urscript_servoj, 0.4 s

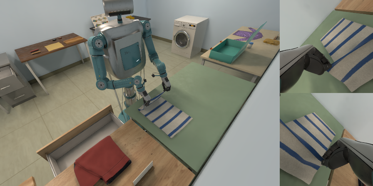R joints 14 18 -43 104 2 -83 48, 386 -111 924, -18 0 -98, 98 -5 -18, 1, tips 12 38 124, 19 53 124, 3 56 125. L joints 11 12 -33 103 0 -82 34, 402 117 934, -18 1 -98, -98 1 18, 0, tips 12 -49 121, 20 -46 123, 3 -53 124. Torso joints 491. Base. Camera 963 -638 1745, -58 47 -67, 68 73 -7
servoj([0.2509, 0.3087, -0.7533, 1.8096, 0.0304, -1.4419, 0.8391]) # right
rq_move(252) # right
set_thumb([0.012, 0.038, 0.124]) # right
set_index([0.019, 0.053, 0.124]) # right
set_middle([0.003, 0.056, 0.125]) # right
servoj([0.1988, 0.2037, -0.5719, 1.7972, 0.0059, -1.4380, 0.5873]) # left
rq_move(255) # left
set_thumb([0.012, -0.049, 0.121]) # left
set_index([0.020, -0.046, 0.123]) # left
set_middle([0.003, -0.053, 0.124]) # left
set_torso([0.491])
set_base([0.000, 0.000, 0.0000])

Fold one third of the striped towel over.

servoj([0.3026, 0.2786, -0.7443, 1.6546, 0.0601, -1.3428, 0.8145]) # right
rq_move(255) # right
set_thumb([0.019, 0.065, 0.112]) # right
set_index([0.020, 0.037, 0.117]) # right
set_middle([0.005, 0.047, 0.121]) # right
servoj([0.2950, 0.2140, -0.6252, 1.6216, 0.0636, -1.3370, 0.6263]) # left
set_thumb([0.018, -0.066, 0.112]) # left
set_index([0.019, -0.035, 0.116]) # left
set_middle([0.004, -0.044, 0.120]) # left
